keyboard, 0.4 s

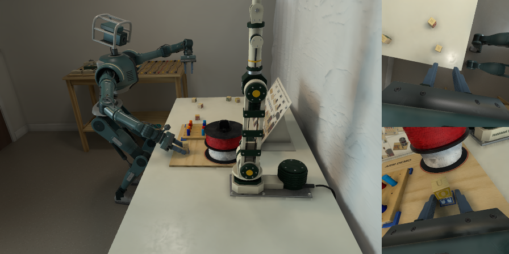R -81 757 1304, 85 51 -10, -11 0 -99, 46. L -52 574 2127, -3 94 -34, -99 1 12, 36. Base. Camera 786, -3 44 90, 100 6 0

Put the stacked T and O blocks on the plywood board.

R> d1 r23 q7
